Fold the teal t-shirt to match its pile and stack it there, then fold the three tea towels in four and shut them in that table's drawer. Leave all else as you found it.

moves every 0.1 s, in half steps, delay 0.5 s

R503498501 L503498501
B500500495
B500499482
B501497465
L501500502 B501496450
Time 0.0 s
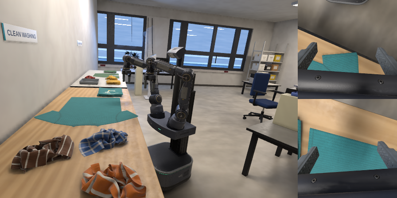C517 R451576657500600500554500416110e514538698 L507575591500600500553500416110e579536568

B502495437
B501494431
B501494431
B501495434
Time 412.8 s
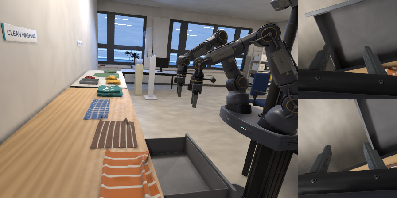C517 R558566527500600500485500401059e621467552 L569567474500600500485500401060e635470452

B544506527
B554508533
B560509537
B564510540
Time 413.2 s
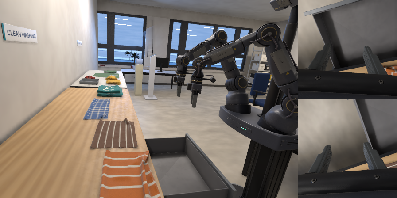C517 R556565524499600500486500401059e619467551 L567566472500600499486499401060e633470451

R503498498 B567510543
B567510543
B566510541
B563510539
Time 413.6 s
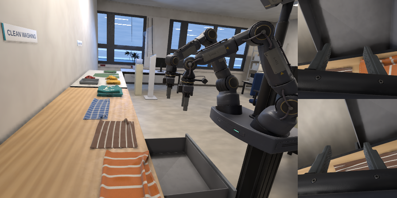C517 R534566507500600500495500400059e597467540 L550566455500600499494499400060e619470442

B559509537
B550507532
B541506526
B532504520
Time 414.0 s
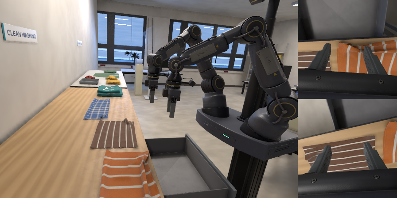C517 R503566475500600500508500400059e559467514 L526567426500600500508500400060e595470420

B520502512
hold
hold
hold
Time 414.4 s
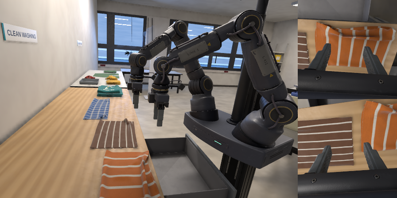C517 R486566452500600500517500401059e540467498 L513567406500600500516500401060e584470407

hold
hold
hold
hold
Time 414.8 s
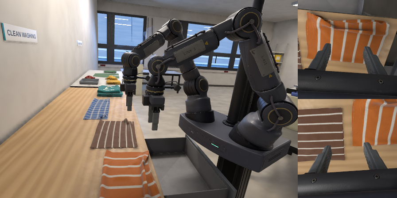C517 R481566444500600500520500402059e531466490 L509566399500600500519500402060e578469400

hold
R488502477 L504508500
R471508454500500500505 L507518500
R453520430501500497500 L507532500501500502500
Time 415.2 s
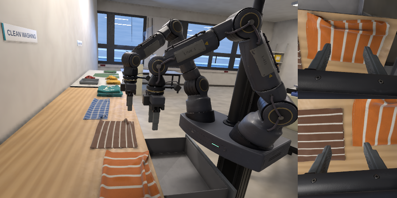C517 R481566444500600500520500402059e531467490 L509567399500600500519500402060e578470400

R445526417 L508538502499500503500
R446534411 L508544502499500503500
R453536416500498500500 L507546503499498503505
R462542422500498500497 L508550502499498503500
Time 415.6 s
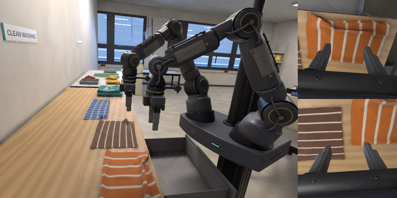C517 R479566441500600500520500402059e530467489 L510568399500600500519499402060e578470400

R470546427500500500500 L506552501
R483550433499500498500 L504556500499500503500
R495550439499500498507 L502554499500500504497
R507556444 L503558501
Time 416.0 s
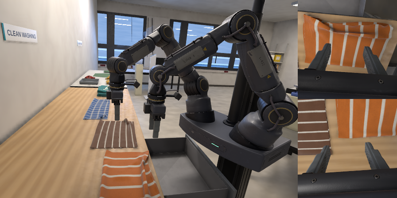C517 R467574423502600500520500402064e515479472 L511577399499600499520500402060e575472401

R512560448500500500500 L502560503
R512570452 L498564501499500503507
R511580455500500500500 L494568499
R511590457 L492574498
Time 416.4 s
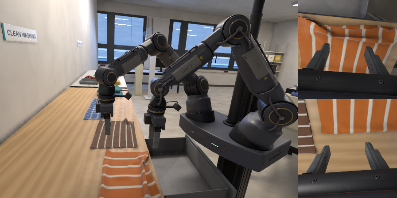C517 R462583410503600501520500402062e510487462 L511588399497600499520499402065e571475402

R510592463500500500500 L490572499
R509576473 L493558500
R508548483500500500500 L496536500
R506522491 L498516501499500503500
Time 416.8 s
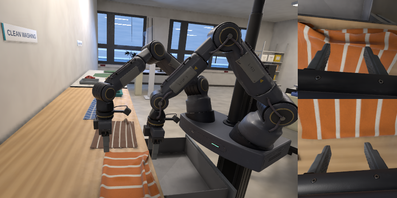C517 R464599398504600501520500402061e506500450 L510603400496600499520500402062e563483403

hold
L502498499
R503498501
hold
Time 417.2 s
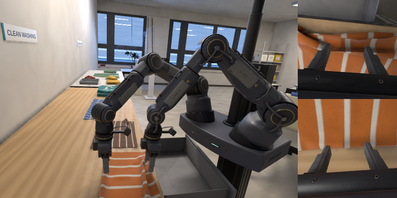C517 R465613393505600501520500402061e504510443 L508614399496600499520500402062e557490403

hold
hold
L502498499
hold
hold
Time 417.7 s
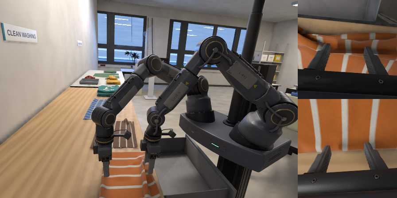C517 R466615392505600501520500402061e504513442 L508616399495600499520500402062e556492403

R499510498 L497510499
R496520498 L492520498
R497530499 L492530498
R500532500 L496532500
R504528500 L500528500
R504522500 L502520499
R503516498 L502516499
R504512500 L503512501
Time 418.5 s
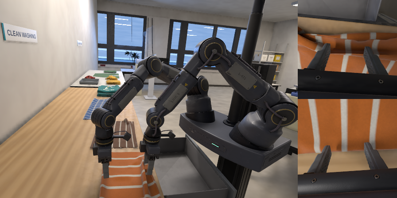C517 R465618392505600501520500402061e504515441 L507618399495600499520500402062e554494403

R503506501
L504508500
hold
hold
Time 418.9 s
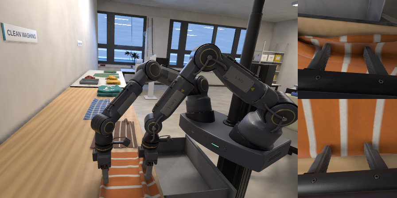C517 R465624391505600501520500402061e503519440 L506624399495600499520500402062e552498402

hold
R503502501500500500496 L503504498500500500495
hold
R503502501500500500496
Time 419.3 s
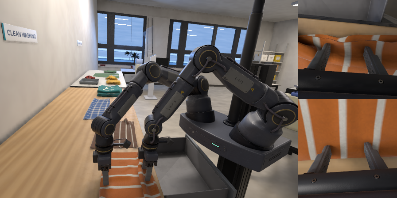C517 R465625391504600501520500402061e503520440 L506625399494600499520500402062e551500402

hold
hold
L503504501
R503502501502500499494 L503504501500500500495
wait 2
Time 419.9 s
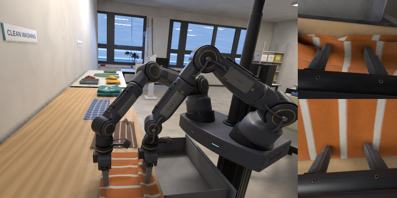C517 R465625391504600501520500402061e503520440 L506625399494600499520500402060e551500402

hold
R503502501500500500496 L504504500500500500494
hold
R504502502
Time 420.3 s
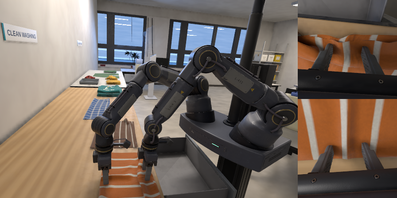C517 R465625391505600501520500402052e503520440 L506625399494600499520500402053e551500402

hold
R504502502500500500494 L504504500500500500495
hold
hold
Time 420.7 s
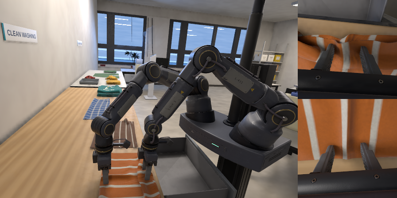C517 R465625391505600501520500402048e503520440 L506625399494600499520500402047e551500402

hold
R503502501502500499495 L503504501500500500495
hold
hold
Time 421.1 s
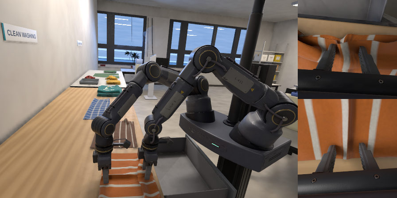C517 R465625391504600501520500402042e503520440 L506625399494600499520500402043e551499402

hold
R504502502500500500495 L504504500502500499494
hold
hold
hold
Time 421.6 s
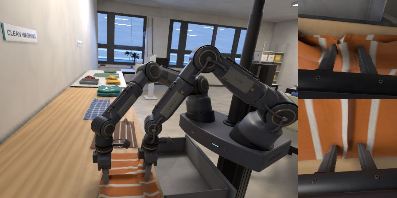C517 R465625391505600501520500402038e503520440 L506625399494600499520500402038e551500402

R504502502500500500495 L503504501500498500495
hold
L503504501500500500500
hold
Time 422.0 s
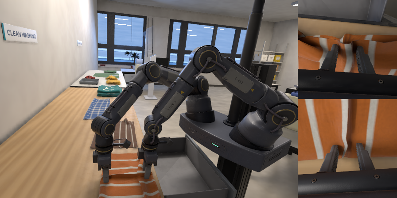C517 R465625391505600501520500402033e503520440 L506625399495600499520500402033e551500402

R503502501502500499495 L504504500500500500495
hold
hold
hold
R503502501500500500495 L503504501500500500494
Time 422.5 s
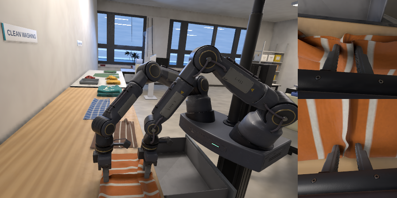C517 R465625391504600500520500402028e503520440 L506625399495600499520500402029e551500402

hold
hold
L504504500
R502502503500500500494 L504504500500500500494
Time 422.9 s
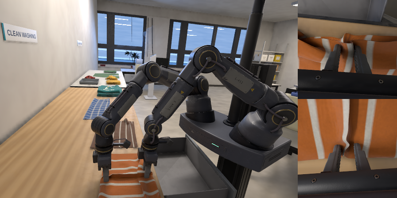C517 R465625391505600501520500402024e503520440 L506625399495600499520500402025e551500402

hold
hold
hold
R503502501502500499496 L504504500500500500494
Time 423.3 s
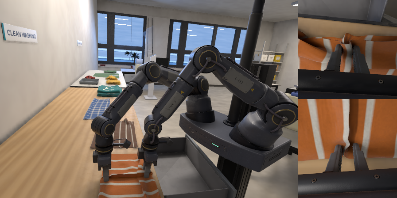C517 R465625391505600501520500402019e503520440 L506625399495600499520500402020e551500402

hold
hold
R503502501500500500496 L504504500500500500493
R503502501500500500496
hold
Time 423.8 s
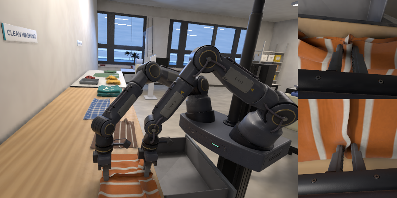C517 R465625391505600500520499402014e503520440 L506625399495600499520500402016e551500402

R503502501500500500495 L503504498500500500493
L503504498499500498493
hold
L504504500500500500500
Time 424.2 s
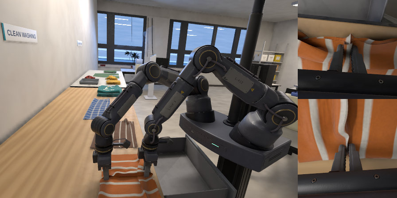C517 R465625391505600501520500402006e503520440 L506625399494600499520500402014e551499402

hold
hold
hold
hold
hold
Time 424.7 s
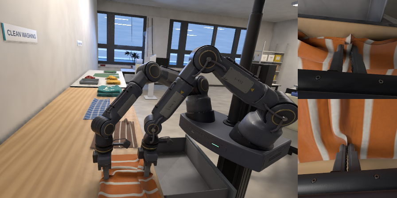C517 R465625391505600501520500402003e503520440 L506625399495600499520500402013e551500402

R502500499 L503502501
R502498499 L503500501
R502496499 L503498501
hold
L504498500
R503496501
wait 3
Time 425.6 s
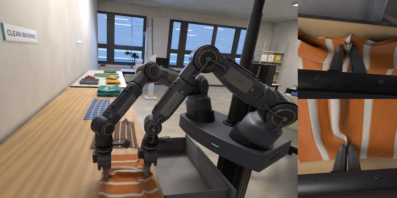C517 R465625391505600501520500402003e503520440 L506624399495600499520500402013e551499402

hold
hold
R502496499 L502498499
L502496499
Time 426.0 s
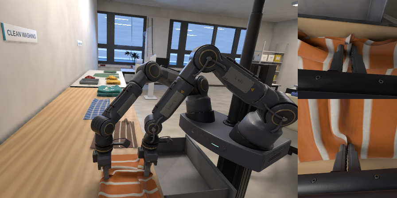C517 R465624391505600501520500402003e503519440 L506624399495600499520500402013e551499402

R502492499 L503492501
R502490499 L503492501
R502488499 L501490502
R504488500 L500488500
R504482500 L500482500
R503476501 L502476499
R500470500 L503472501
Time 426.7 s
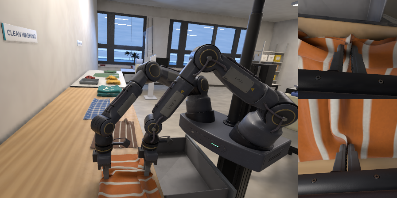C517 R465624391505600501520500402003e503519440 L506624399495600499520500402013e552499402

R501472502 L503472501
R503474501 L503474501
R503478501 L502478499
R502486499 L502488499
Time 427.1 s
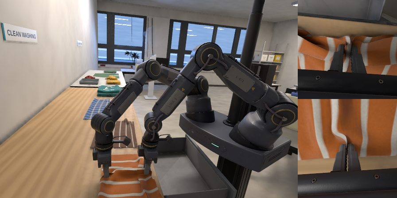C517 R466621391505600501520500402003e503516441 L506621399495600499520500402012e553496402

L502494499
hold
hold
R503488501 L503488501
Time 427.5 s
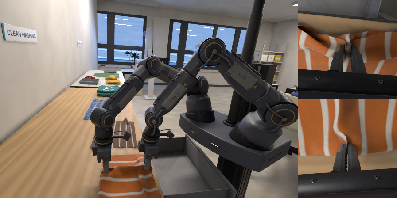C517 R465616391505600501520500402003e504514441 L506616399494600499520500402012e555493402

R501478502e500492507 L504478502
R501464502e499486510 L506466501e514480507
R499458503 L506458501
R501454502 L504454502
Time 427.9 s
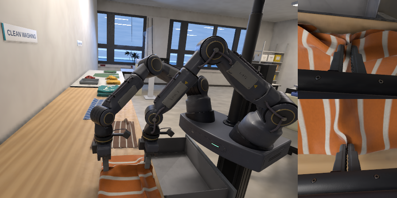C517 R465614391505600501520500402003e504513441 L506614399495600499520500402012e556492402

R501452502 L504454500
R503454501 L506454498
R502454499 L504454500
R503454498 L504454500
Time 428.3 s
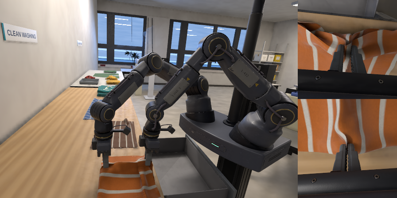C517 R465609391505600501520500402003e504510443 L506609399495600499520500402012e558489403

R502454499 L503454501
R503456501 L503454501
R503454501 L503456501
R503454501 L504456500
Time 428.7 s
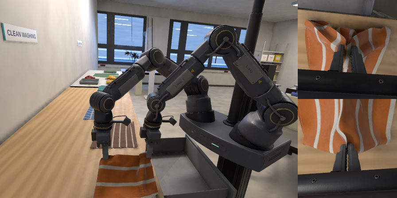C517 R465600391505600501520500402003e506505445 L507600399495600499520500402012e562483403

R501454502 L504456500
R503456501 L504456502
R502456499 L502456503
R502454499 L502456503
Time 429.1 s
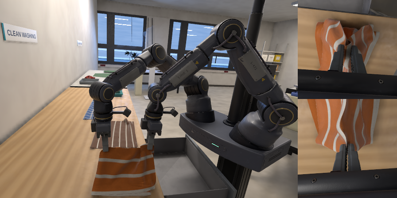C517 R465591391505600501520500402003e507501446 L507590399494600499520500402012e567478402

R503456501 L503456501
R503464501 L500464500
R503476501 L502476499
R502488499 L502488499
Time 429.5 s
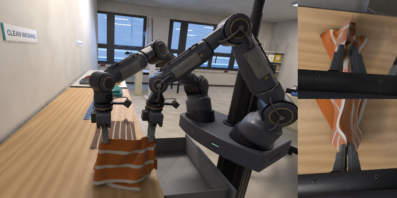C517 R465582391505600501520500402003e509497447 L508582399495600499520500402012e572474402

hold
hold
hold
hold
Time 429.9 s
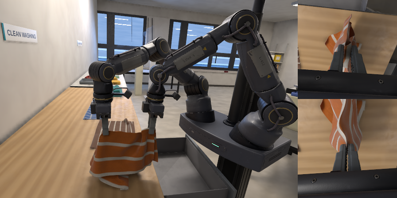C517 R465573391505600501520500402003e511493448 L507573400495600499520500402012e576471401

hold
hold
hold
R503498501499498503500 L503506501499500506500
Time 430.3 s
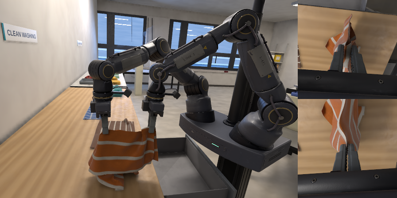C517 R465573391505600501520500402003e511494448 L507573399495600499520500402012e576471401

R503498501499498506500 L503514501498500511500
R504498502500500507500 L502524499496500517500
R503498501498500508500 L499530498496500519500
R503498501498500508500 L499534498495500522500
R503496501498500508500 L497532499496500524500
